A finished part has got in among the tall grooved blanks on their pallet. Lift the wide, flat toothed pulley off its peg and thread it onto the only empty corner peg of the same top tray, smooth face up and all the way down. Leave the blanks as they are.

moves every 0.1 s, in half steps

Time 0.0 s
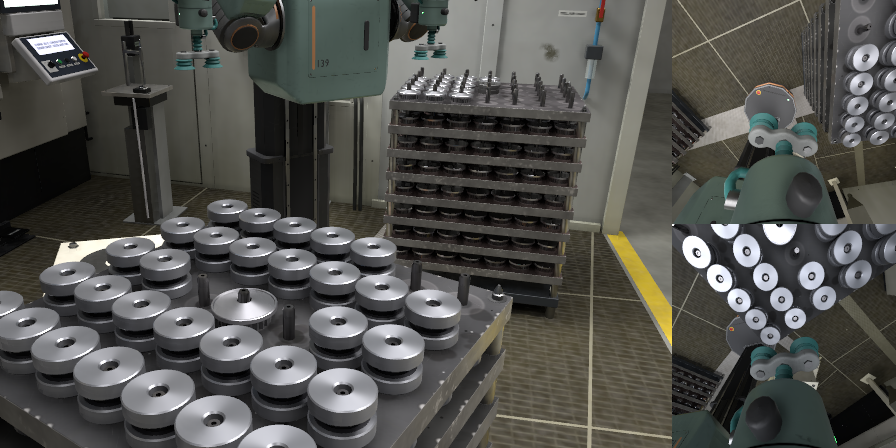C522 R447535504500600499418500443040e483452563 L546536553500600499418499442040e568454621

hold
R502506490500502500500
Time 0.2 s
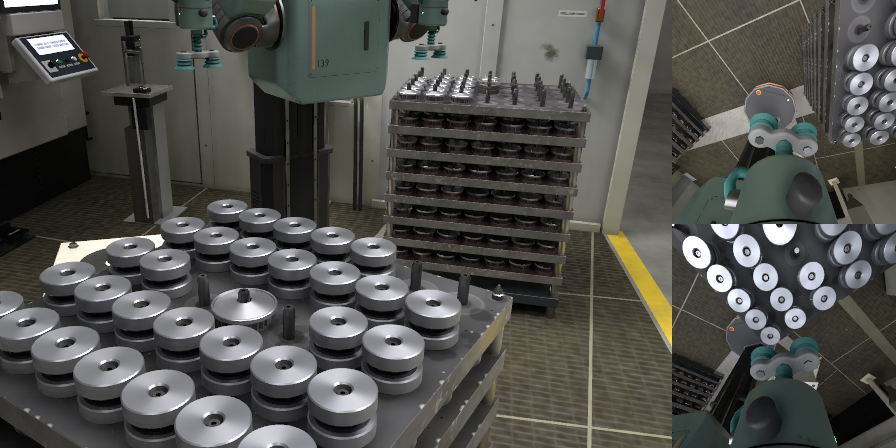C522 R447536504500600499418500443040e483452563 L546536553500600499418499442040e568454621

R504518476500506498500
R503534456502512496500
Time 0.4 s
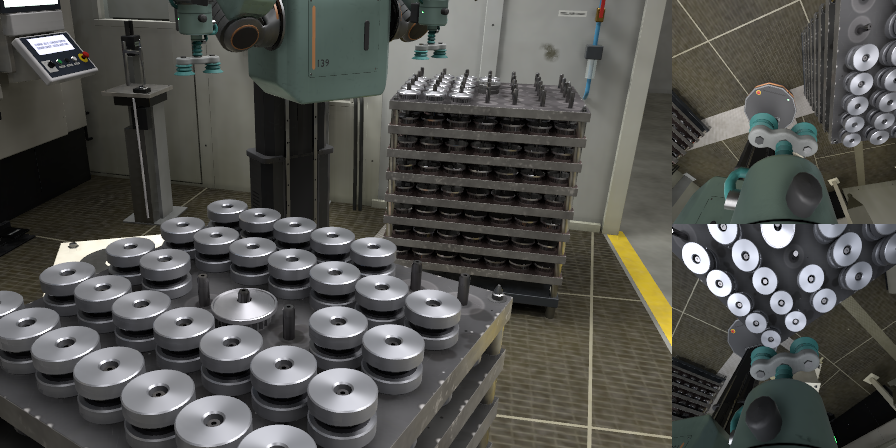C522 R447537502501600500417500444040e482453561 L546536553500600499418499442040e568454621

R503550436502516494500
R503562428502518494500
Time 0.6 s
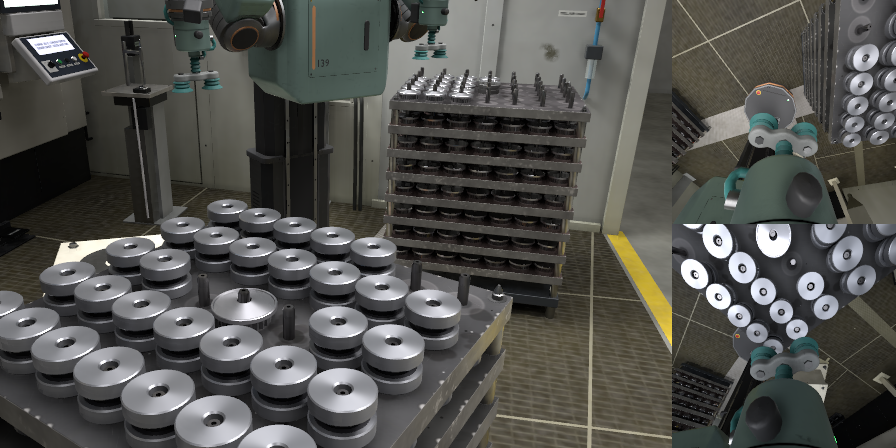C522 R448544493503600501413503451040e478455554 L546536553500600499418499442040e568454621

R503566428502520494500
R505566430500522492500
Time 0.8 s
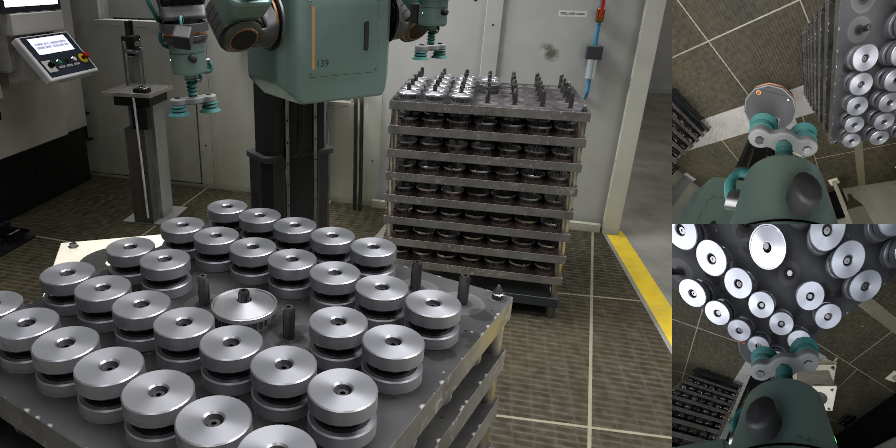C522 R448552485506600502409506458040e474460546 L546536552500600499418499442040e568454621

R505564432500520492500
R505566434500520494500
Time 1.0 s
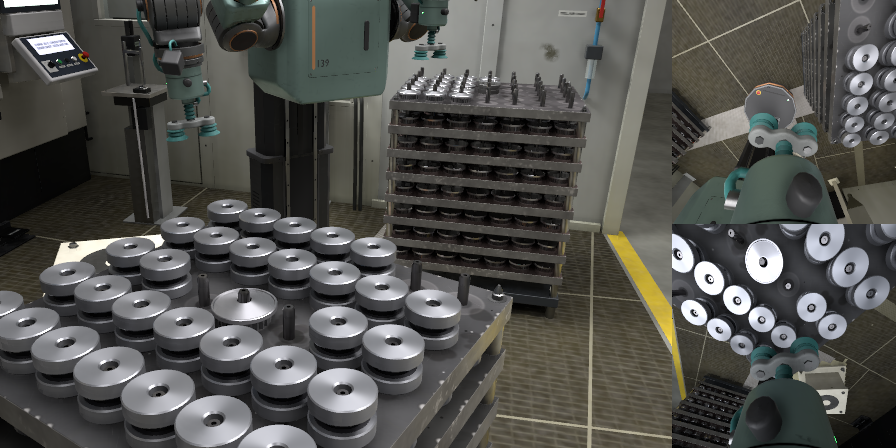C522 R449559478509600502407509465040e469465538 L546536553500600499418499442040e568454621

R505570434500520494500
R505574436500520494500
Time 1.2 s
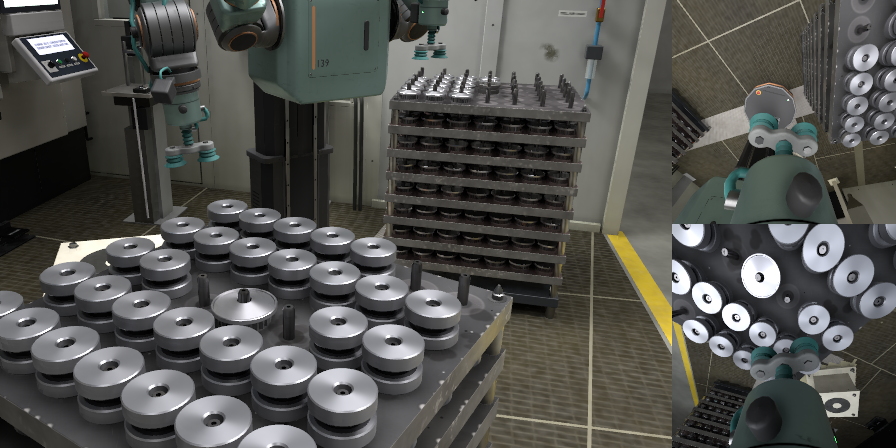C522 R449565472510599502405511471040e464471532 L546536553500600499418499442040e568454621

R505576440500522492500
R505580446500522492500
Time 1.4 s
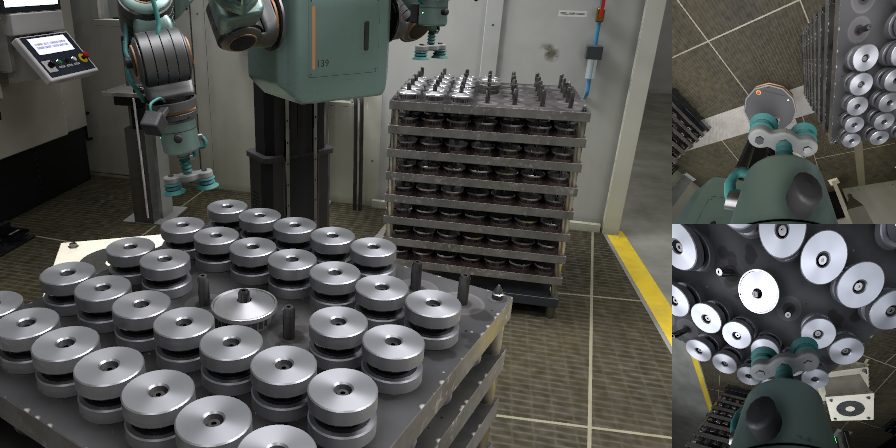C522 R450576464514599502403514481040e459478526 L546536552500600499418499442040e568454621

R505582450500520494500
R507582454500520494500
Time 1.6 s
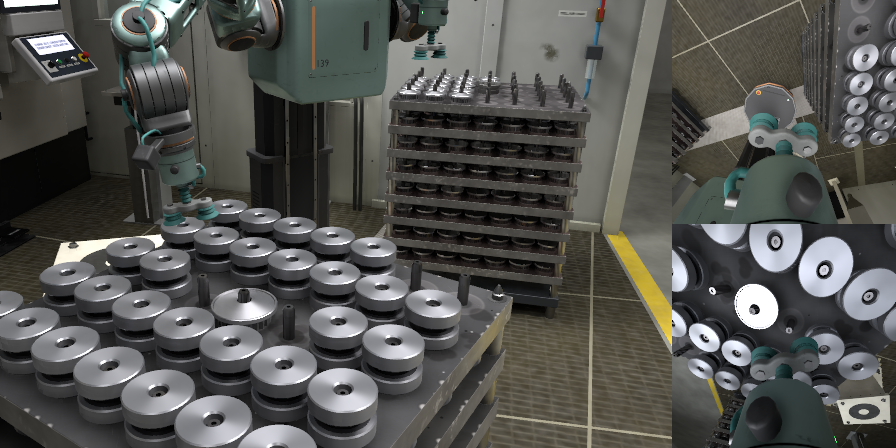C522 R450585458516599502402516488040e455486521 L546536553500600499418499442040e568454621

R509582462498520494500
R510572476498516494500
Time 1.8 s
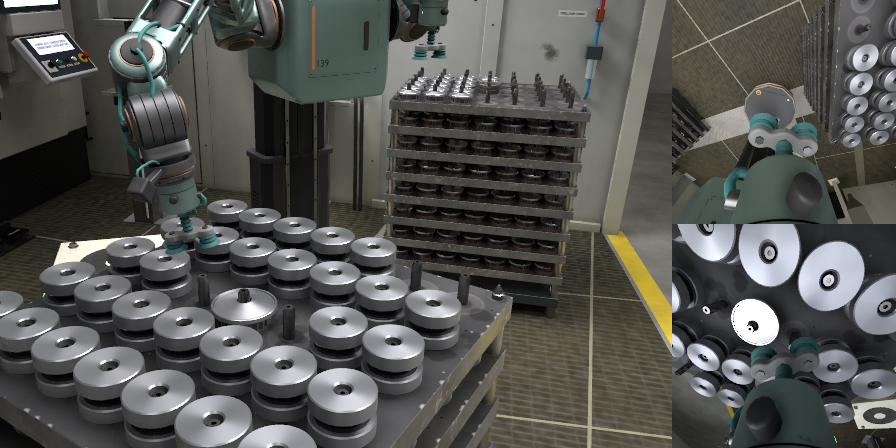C522 R451594454518598500402518495040e452495517 L546536552500600499418499442040e568454621

R508558486500512494500
R506542494500510496500
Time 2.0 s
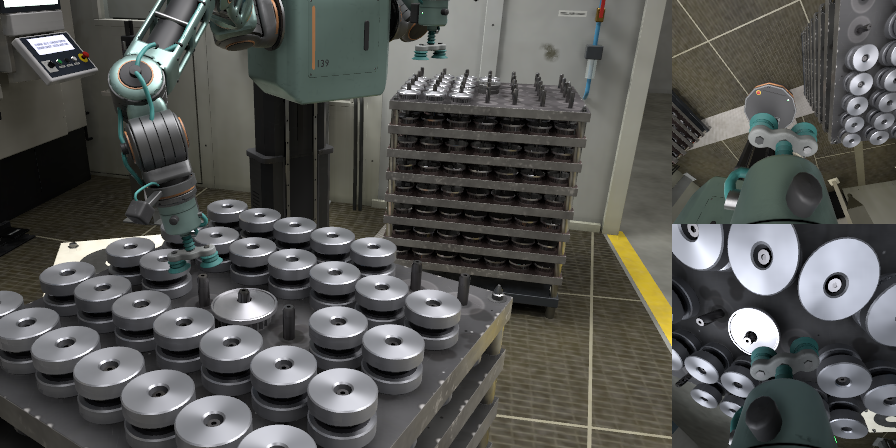C522 R452600453520598500402520500040e450500515 L546536552500600499418499442040e568454621

R504528500
R504514500498504500500
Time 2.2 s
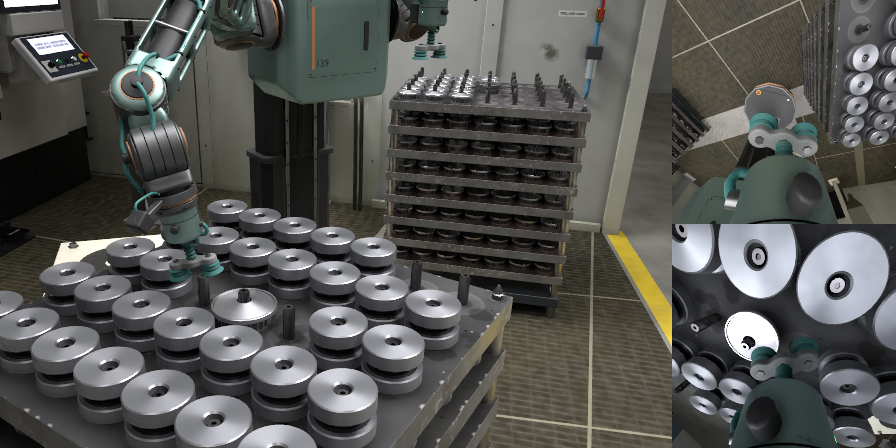C522 R452602453520598499402520501040e449503514 L546536552500600499418499442040e568454621

hold
R502500502500500500500
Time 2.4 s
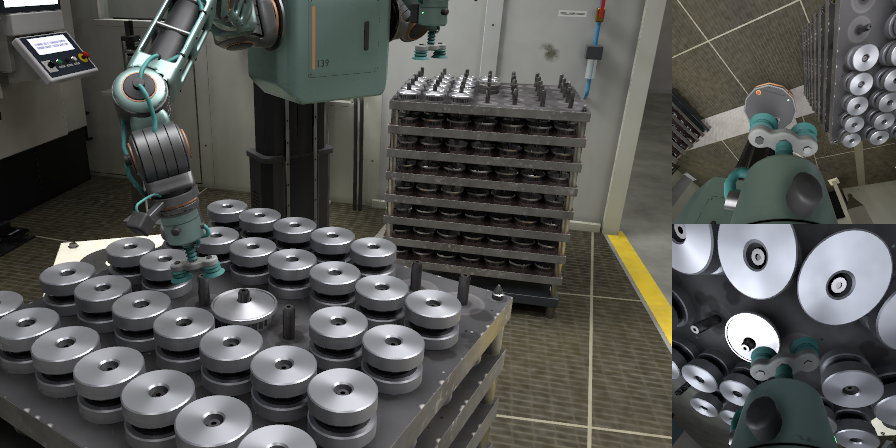C522 R452603453520598499402520502040e450503514 L546536553500600499418499442040e568454621

hold
hold
R502508500
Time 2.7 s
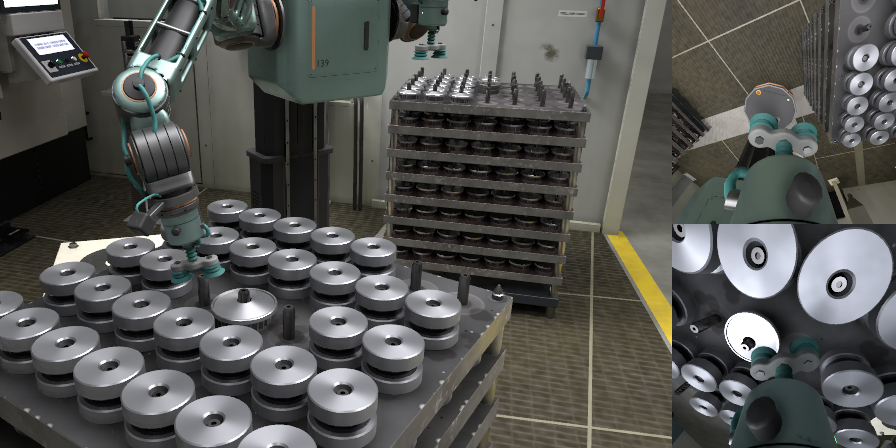C522 R453603453520598499402520502040e450503514 L546536553500600499418499442040e568454621

R508522500500500500460
R510532500
